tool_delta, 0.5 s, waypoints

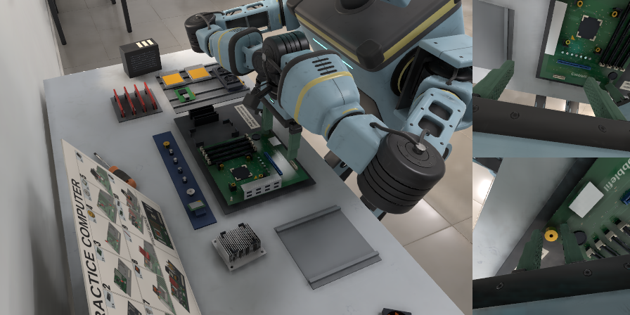R 75 687 906, -1 100 0, -29 0 -96, 27. L 87 560 692, 0 100 0, -41 0 91, 102. Base. Camera 732, -1 66 75, 100 2 0

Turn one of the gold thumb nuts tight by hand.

R501500500500500500490 B500500500
